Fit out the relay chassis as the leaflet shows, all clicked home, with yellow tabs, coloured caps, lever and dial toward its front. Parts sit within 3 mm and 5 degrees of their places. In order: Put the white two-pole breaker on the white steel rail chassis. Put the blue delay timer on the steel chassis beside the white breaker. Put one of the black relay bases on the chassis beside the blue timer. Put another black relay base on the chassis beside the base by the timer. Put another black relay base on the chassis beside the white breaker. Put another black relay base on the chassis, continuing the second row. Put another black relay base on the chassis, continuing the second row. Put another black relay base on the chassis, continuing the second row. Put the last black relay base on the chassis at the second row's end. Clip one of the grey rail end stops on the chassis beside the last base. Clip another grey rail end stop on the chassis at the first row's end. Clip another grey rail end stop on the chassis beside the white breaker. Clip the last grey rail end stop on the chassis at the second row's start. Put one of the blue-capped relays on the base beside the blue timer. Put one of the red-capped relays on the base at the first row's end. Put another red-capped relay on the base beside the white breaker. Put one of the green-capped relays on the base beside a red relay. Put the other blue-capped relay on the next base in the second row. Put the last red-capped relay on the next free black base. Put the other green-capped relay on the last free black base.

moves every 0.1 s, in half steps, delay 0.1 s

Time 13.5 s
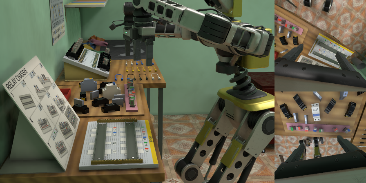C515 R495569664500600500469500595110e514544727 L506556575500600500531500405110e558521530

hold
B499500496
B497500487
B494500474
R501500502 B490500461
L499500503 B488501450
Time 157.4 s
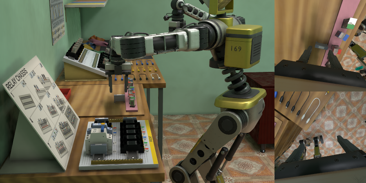C515 R557569754500600500557500582110e619544776 L480603641500600500600500505055e496542571

L502518499
L502530499
L503536501
L501530502
L502518499
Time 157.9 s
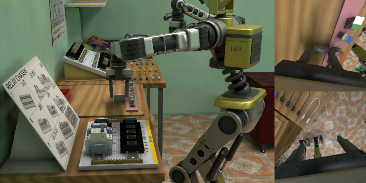C515 R557569754500600500557500582110e619544776 L480610641500600500600500506055e496543571

hold
L500502500500498500500
L500500500500498500460
L500500500500500500460
L500500500500500500460
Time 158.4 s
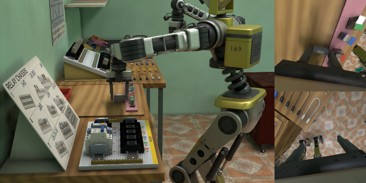C515 R557569754500600500557500582110e619544776 L480611640500600500600500507047e496544571

L500500500500500500490
L500500500500500500490
L500500500500500500490
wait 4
L500490500
L499478498
L500458491
L501440479
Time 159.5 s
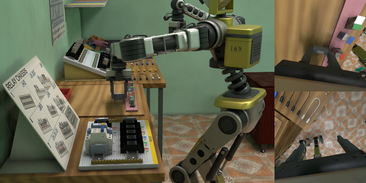C515 R557569754500600500557500582110e619544776 L480608640500600500600500507047e497543570

L504438460
L509446439
L510466411
L509484392499502498500
L509494378
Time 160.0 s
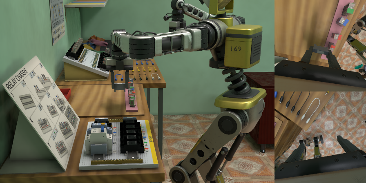C515 R557569754500600500557500582110e619544776 L482595623499600500600501506047e511540554

L510498371
Re500502500 L513500369498500501500e617502435
L516502370499500503500e617504448
L514502371e613504462
L513500372e602500474
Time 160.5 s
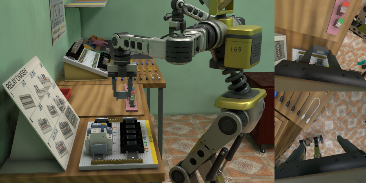C515 R557569754500600500557500582110e619544776 L486594592499600500600501506047e537539540

L511500373498500501500e589502485
L511502373499502503500e581500492
L514502371499502503500e573500498
L518502369497500504500e563504504
L517500367497500504500
